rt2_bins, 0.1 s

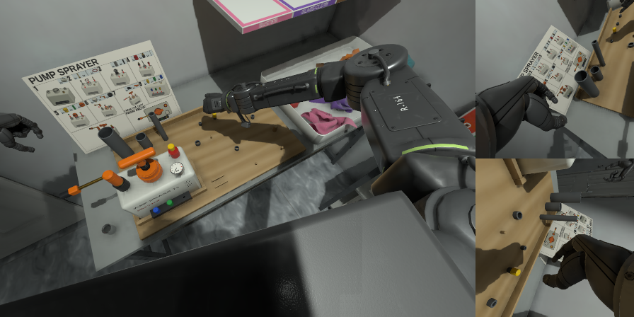R 627 -61 151, 71 -3 -70, 5 100 1, 16, tips 12 19 105, 12 60 106, 5 36 62, -8 34 56, -18 32 50. L 514 412 272, 0 0 -100, -95 31 0, 16, tips 13 -19 105, 13 -60 105, 5 -36 62, -8 -34 55, -18 -32 50. Base. Head -15 61. Camera 117 -16 681, 46 -13 -88, -26 -97 0

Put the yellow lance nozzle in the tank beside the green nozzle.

0 137 128 114 128 128 127 205 128 128 128 128 128 128 128 128 128 128 128 128 128 128 128 128 128 128 128 128 128 204 128 128 128 128 128 128 128 128 128 128 128 128 128 128 128 128 128 128 128 128
